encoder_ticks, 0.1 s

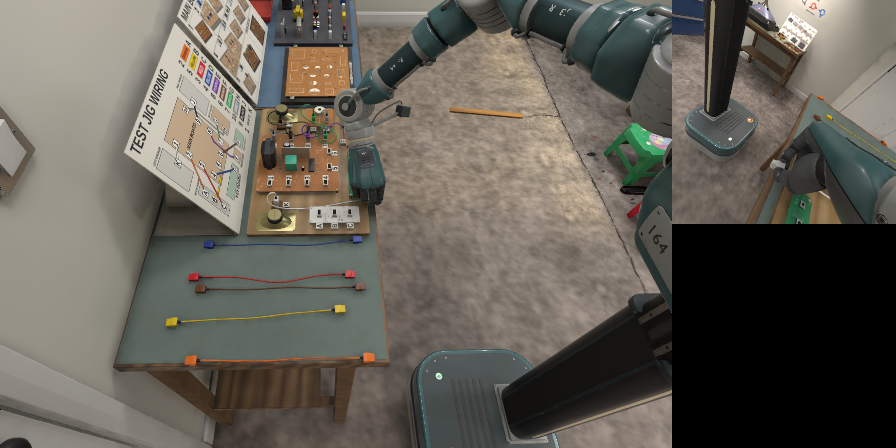R joints 74 69 -123 73 -35 63 60, 357 -381 807, -15 4 -99, -11 99 6, 0, tips 16 39 124, 16 54 125, 7 44 69, -10 41 61, -22 40 55. Torso joints 778. Base. Camera 478 207 1550, -3 -57 -82, -100 3 1
2889,2828,646,2881,1655,2766,2727,0,16,39,124,16,54,125,7,44,69,-10,41,61,-22,40,55,778,0,0,2048

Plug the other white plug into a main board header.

2894,2856,646,2920,1642,2730,2731,0,16,43,123,17,50,124,7,44,69,-10,41,61,-21,40,55,778,0,0,2048
